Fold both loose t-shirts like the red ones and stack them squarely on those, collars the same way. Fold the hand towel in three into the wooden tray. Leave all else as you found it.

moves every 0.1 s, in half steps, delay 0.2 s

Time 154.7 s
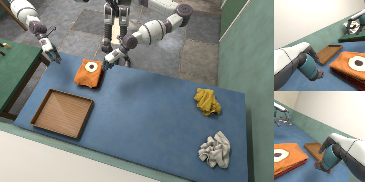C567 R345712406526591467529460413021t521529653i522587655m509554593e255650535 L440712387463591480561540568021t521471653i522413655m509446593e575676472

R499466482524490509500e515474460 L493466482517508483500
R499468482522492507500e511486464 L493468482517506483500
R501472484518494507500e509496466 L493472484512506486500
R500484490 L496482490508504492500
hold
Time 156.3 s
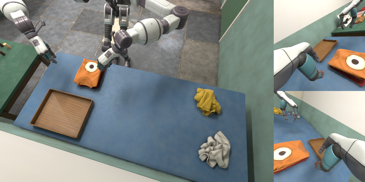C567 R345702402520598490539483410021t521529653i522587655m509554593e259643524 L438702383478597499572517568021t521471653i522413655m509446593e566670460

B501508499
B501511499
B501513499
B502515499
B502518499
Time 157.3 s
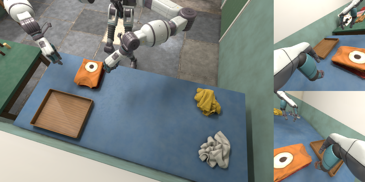C567 R358702398519598490539483409021t521529653i522587655m509554593e273643521 L452702378478597499572517567021t521471653i522413655m509446593e580670454

B504531498
B504533498
B504534498
B504536497
B504537497
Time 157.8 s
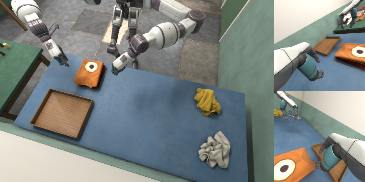C567 R372702393519598489538483409021t521529653i522587655m509554593e288643517 L465702373478597499573517567021t521471653i522413655m509446593e594670448

B504538497
B504539498
B505541497
B505542497
B505542497
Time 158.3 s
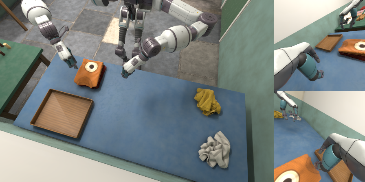C567 R389702388519598489537483409021t521529653i522587655m509554593e306643513 L482702367478597499573517566021t521471653i522413655m509446593e612670441

B504542498
B504543497
B505543497
B505543497
B505543497
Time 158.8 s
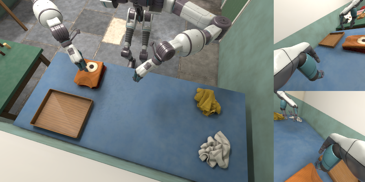C567 R408702382519598489536483408021t521529653i522587655m509554593e326643508 L501702360478597499574517565021t521471653i522413655m509446593e632670433

B505543497
B505543497
B504542497
B504541497
B505540498
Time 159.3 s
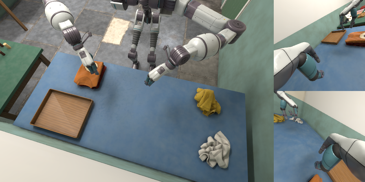C567 R427702376519598489535483408021t521529653i522587655m509554593e347643502 L520702353478597500575517564021t521471653i522413655m509446593e651670424

B505539498
B504538497
B504537497
B504535498
B504533498
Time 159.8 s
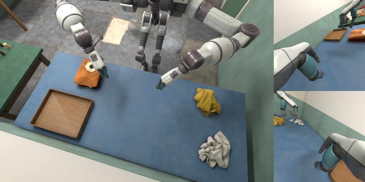C567 R444702370519598489534483408021t521529653i522587655m509554593e365643497 L537702346478597500575517564021t521471653i522413655m509446593e669670416

B503532498
B503530498
B503528498
B503526498
B503524498
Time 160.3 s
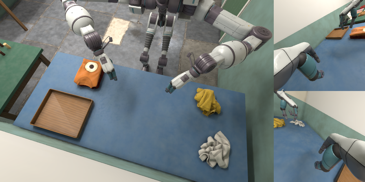C567 R458702365519598489534483407021t521529653i522587655m509554593e380643493 L551702341478597500576517563021t521471653i522413655m509446593e683670409

B503522499
B502520499
B502517499
B501515499
B501512499
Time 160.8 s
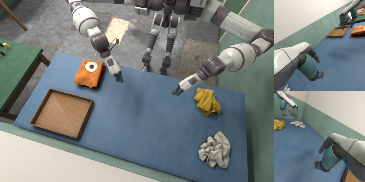C567 R468702361519598489533483407021t521529653i522587655m509554593e390643490 L560702336478597500576517563021t521471653i522413655m509446593e693670405

B501510499
B501507499
B501504500
hold
hold
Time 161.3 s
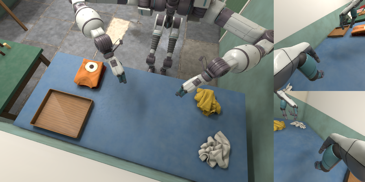C567 R472702360519598488533483407021t521529653i522587655m509554593e394643488 L564702335478597500576517563021t521471653i522413655m509446593e697670403

hold
hold
hold
R522500487500496502500e505508474 L512502502500498500500i500499500
R545498471500492502500e512508448 L520504507502496500500t501502500
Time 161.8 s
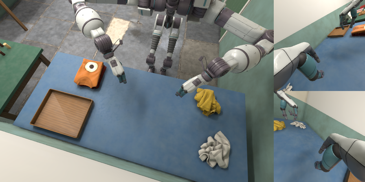C567 R471702360519598488533483407021t521529653i522587655m509554593e394643488 L564702335478597500576517563021t521471653i522413655m509446593e697670403

R561498462500490504500e520494433 L528506509502494500500
R563496458500492504500e526480431 L530508511502494498500t500502500i499498500
R565496456500490504500e530476429 L534506511502494498500
R565496456500490504500e532478429 L534504511502496500500t500501500
R568496452500490504500e539480423 L536506511502494500500i500499500
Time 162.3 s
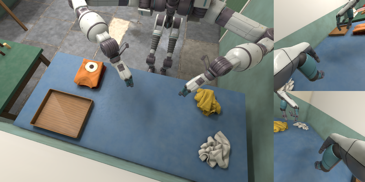C567 R485701351517598490540484410021t521529653i522587655m509554593e399641473 L570703337478598500573516566023t521472653i522411655m509446593e701670408

R570496450498488504500i500501500e543480423 L536506513502494498500t500502500i500499500
R574498448498488506500 L538508513502494498500i500499500
R574496448498488506500 L538506511504494498500i500498500
R578496447500488504500 L540506511504494498500
R578496449500488504500e557490424 L540506513502492500500t500502500
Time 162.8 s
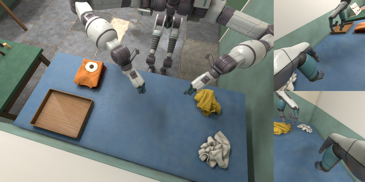C567 R503701339513599492550486415021t521529653i522587655m509554593e410637453 L580705340479598501570514570026t521474653i522410655m509446593e707670416

R580498449500488506500e561488426 L542508513502492500500
R584496451498488506500t500499500e562490430 L542506515502494498500t500502500i499499500
R586498455498486504500e564498430 L542506515504494498500
R585498457498486504500e566498434 L540508513504492498500t500502500i499498500
R587496461498486506500e570496436 L538508513502492498500i500498500
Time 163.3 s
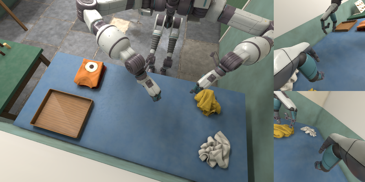C567 R524700326510599493560489421022t521529653i522588655m509554593e426635434 L590707344480598502565512575029t521476653i522408655m509446593e713670425

R591498467500488506500e570502440 L538510515502492498500
R595500475500490504500e572498444 L538510515502492500500t500501500
R595502479500490504500e572500448 L538510515504492500500t501502500i500499500
R597502481500492502500e574496452 L536510515504494498500i500498500
R599506481500494502500e573500456 L534512515502494498500
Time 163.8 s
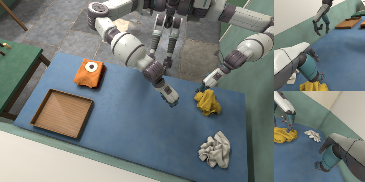C567 R547700318506600494569492428022t521528653i522588655m509554593e444635418 L600709347480598503560510580031t521478653i522406655m509446593e718669434

R599508481500496502500e579500457 L530514515502492498500t500502500i500498500
R601512483500496502500e579502461 L527514517502492498500
R601516485500496500500e581508461 L525516517504494498500
R600516487500494500500e581510465 L523518517502494498500i500499500
R596520489e581514467 L519524517502496498500
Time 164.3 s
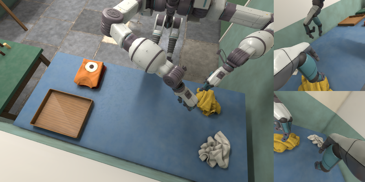C567 R572702313504600496572494431022t521528653i522588655m509554593e465636407 L607713351482598504555507583035t522480653i522404655m509446593e722669442

R596520489500496502500e583514471 L519524517502496500500t500501500i500499500
R592522489500496502500e581516475 L519528517502496500500
R590524491500494502500e581520477 L517532517502494498500t500501500i500499500
R586524493e575530478 L515534517504494498500
R584526495500496500500e567552478 L516534515t500501500i500499500
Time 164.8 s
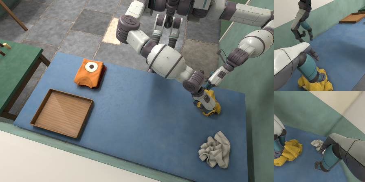C567 R596707311503600498575496434022t521528653i522588655m509554593e486640399 L612720356483598505551505586036t522481653i522403655m509446593e724669448

R578526495500496500500e561568478 L516534515502496498500
R574526496500496502500e561572482 L516534515502496498500t500501500i500499500e504500510
R570534504500496502500e557578486 L514534514502496498500
R568538508500496502500e558560490 L514530512502496500500t500501500i500499500
R564542512 L514528512502496500500
